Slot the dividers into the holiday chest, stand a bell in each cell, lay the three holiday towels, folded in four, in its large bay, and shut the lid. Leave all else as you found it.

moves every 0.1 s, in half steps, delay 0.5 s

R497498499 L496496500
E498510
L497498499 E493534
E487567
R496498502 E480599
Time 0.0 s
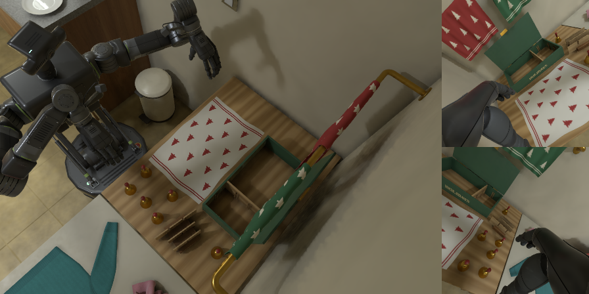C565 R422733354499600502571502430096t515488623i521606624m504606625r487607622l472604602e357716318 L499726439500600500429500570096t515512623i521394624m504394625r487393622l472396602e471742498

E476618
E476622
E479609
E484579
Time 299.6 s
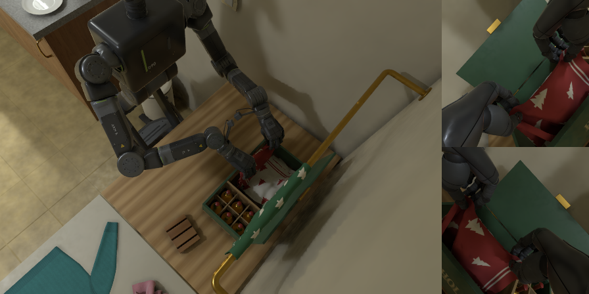C565 R547779352521596482589473462000t516545622i522560626m503558625r488552622l473554610e441747348 L575777382522596481450528582000t517455621i523440625m504442625r488447622l473446609e523766479

R504504495 L505506497
R504504495 L505506497
R504504495 L506504494
R504506495 L506504494
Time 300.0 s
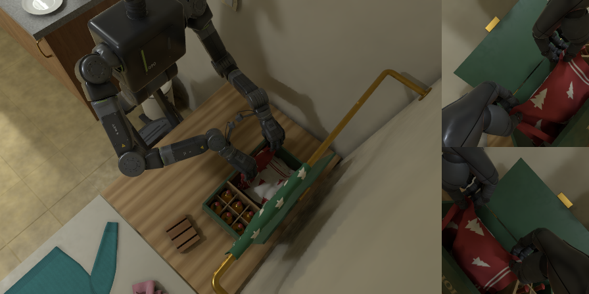C565 R549780351521596482589473462000t516545622i522560626m503558625r488552622l473554610e442747348 L576779381522596481451528582000t517455621i523440625m504442625r488447622l473446609e523766479

R504506495 L504504495
R504506495 L504506495
R506504494 L504504495
R506504494 L506504494
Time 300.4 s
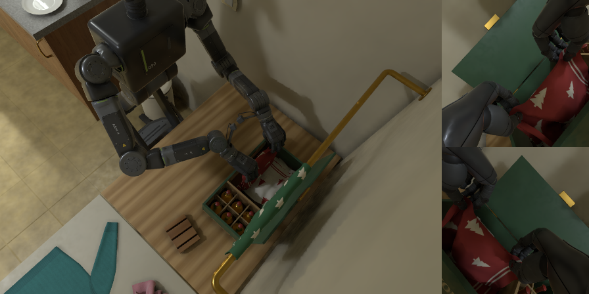C565 R550782350521596482589473462000t516545622i522560626m503558625r488552622l473554610e443747349 L578781380522595480451529582000t517455621i523440625m504442625r488447622l473446609e523766478

R504504495 L506506494
R504504495 L504506495
R504504495499500498500 L504506495
R506504494 L506506494
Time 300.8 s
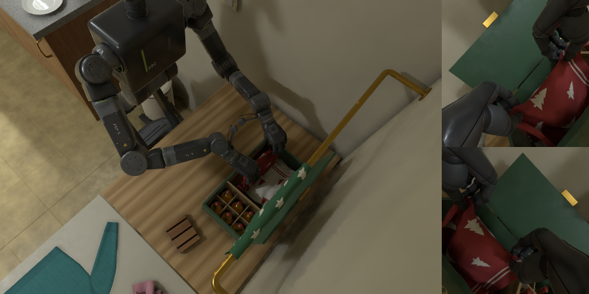C565 R551783349521596482589473462000t516545622i522560626m503558625r488552622l473554610e444747349 L579782379522595480451529582000t517455621i523440625m504442625r488447622l473446609e524766477

R505506493 L506504494
R506504494 L506504494
R504504495 L507504496
R504506495 L505504497499500498500
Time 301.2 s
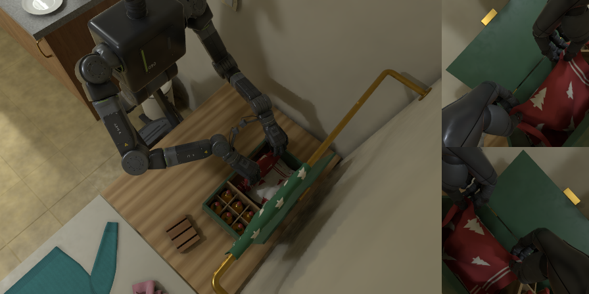C565 R553785348521596482589473462000t516545622i522560626m503558625r488552622l473554610e444747350 L581784378522595480451529582000t517455621i523440625m504442625r488447622l473446609e524765476

R506506494 L504506495
R506504494 L504506495e511494499
R506504494 L506502494e517492502
R506504494 L507502496e516492500
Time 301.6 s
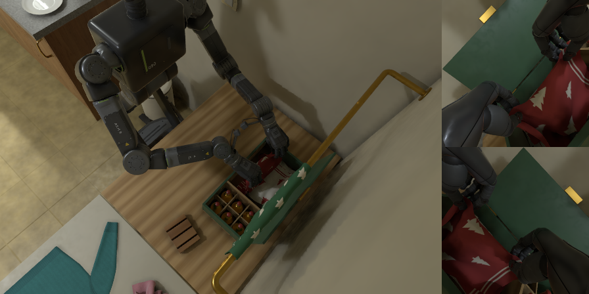C565 R554786347522596481588473462000t516545622i522560626m503558625r488552622l473554610e445747350 L582785376522595480451529582000t517455621i523440625m504442625r488447622l473446609e525765475

R506504494 L506502494e512492498
R506502494497500499500 L506504494e510494497
R506502494 L506504494e506496494
R505504493 L506502494499500498500
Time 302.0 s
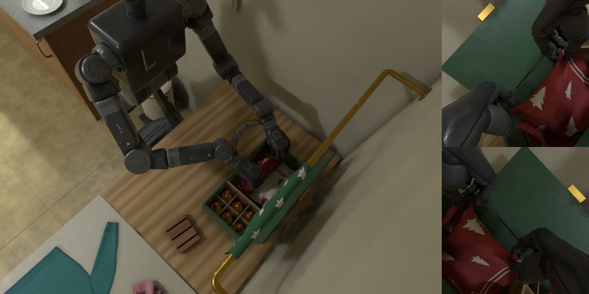C565 R556788345522596481588473462000t516545622i522560626m503558625r488552622l473554610e447747351 L584787375523595480451529582000t517455621i523440625m504442625r488447622l473446609e527764475

R505502493 L506500494
R506502494 L506502494
R506500494 L505502493
R505502493499500498500 L505504493
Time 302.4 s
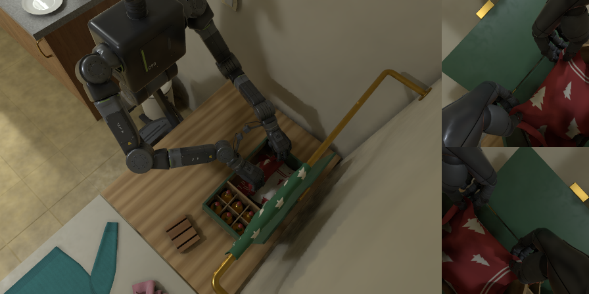C565 R558789344522596481588472462000t516545622i522560626m503558625r488552622l473554610e448747352 L585788374523595480451529582000t517455621i523440625m504442625r488447622l473446609e529763474

R507502492 L505502493
R506502494 L506502494
R506502494 L506500494499500498500
R506504494 L506502494
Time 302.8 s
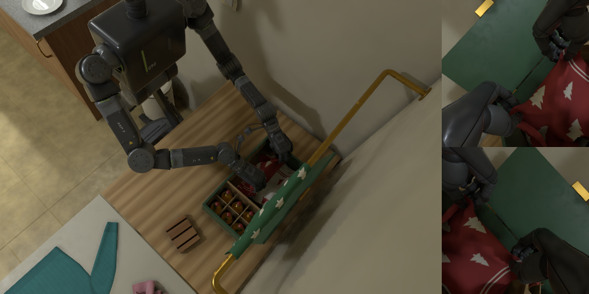C565 R559790342522596480588472462000t516545622i522560626m503558625r488552622l473554610e450746352 L587789372523595479451530582000t517455621i523440625m504442625r488447622l473446609e529762472

R506502494 L506504494
R506502494499500498500 L508504493
R506502494 L508502493499500498500e511490494
R506504494 L505502493e512488498
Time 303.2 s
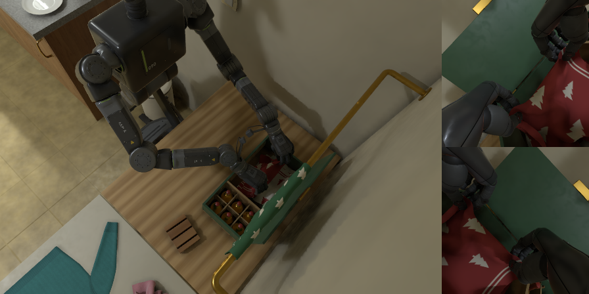C565 R561791341522595480588471463000t516545622i522560626m503558625r488552622l473554610e451746353 L589790371523595479451530582000t517455621i523440625m504442625r488447622l473446609e530761471

R506502494 L506502494e512490498
R505504493 L504504495e510492497
R506504494499500498500 L506504494e508492493
R506504494 L506502494497500499500e505494493
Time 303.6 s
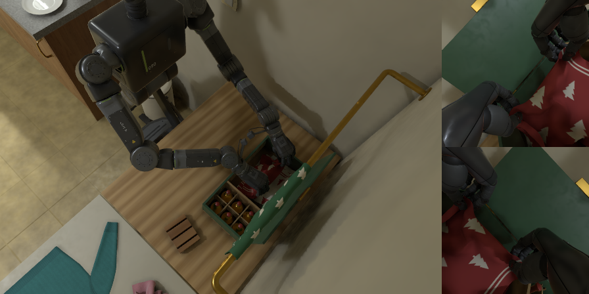C565 R563792339523595480588471463000t516545622i522560626m503558625r488552622l473554610e452746354 L590791369524595479451530582000t517455621i523440625m504442625r488447622l473446609e531760469

R504504495 L503502494
R504504495 L504506495
R504504495499500498500 L504506495
R504506495 L505506497
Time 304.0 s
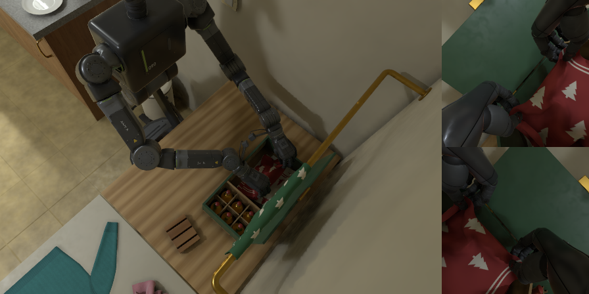C565 R564793338523595480588471463000t516545622i522560626m503558625r488552622l473554610e454745354 L592793368524595479451531582000t517455621i523440625m504442625r488447622l473446609e533758469

R503506496 L504506498499500498500
R503506496 L504506498
R504506495 L503508496
R504506495 L504506495
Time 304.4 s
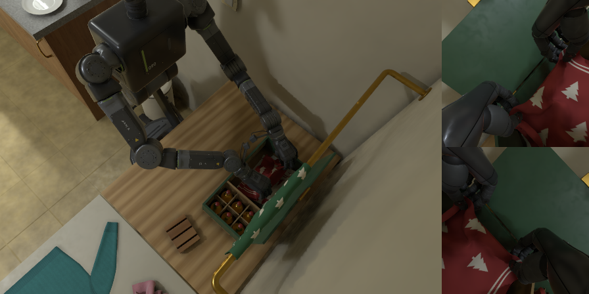C565 R566795337524595479588470463000t516545622i522560626m503558625r488552622l473554610e456745355 L593794366524594478451532581000t517455621i523440625m504442625r488447622l473446609e533757467

R503508496499500498500 L504508498
R501508497 L504506498
R502508499 L502508499
R501508497 L501506497499500498500
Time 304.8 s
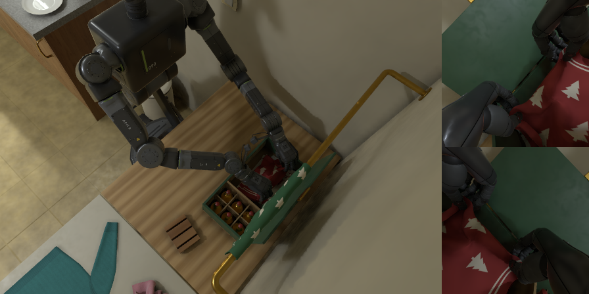C565 R567797335524595479588470463000t516545622i522560626m503558625r488552622l473554610e457745357 L594796366525594477452532581000t517455621i523440625m504442625r488447622l473446609e533757466

R501508497 L501508497
R501508497 L501506497
R501508497 L502508499
R499508498 L502508499
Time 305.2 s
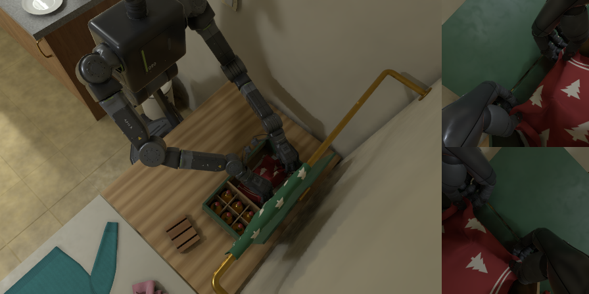C565 R568799335525595479588469463000t516545622i522560626m503558625r488552622l473554610e458745358 L596798365525594477452532581000t517455621i523440625m504442625r488447622l473446609e534756465

R500508500 L500508500
R500510500 L499508498
R500510500 L499510498
hold
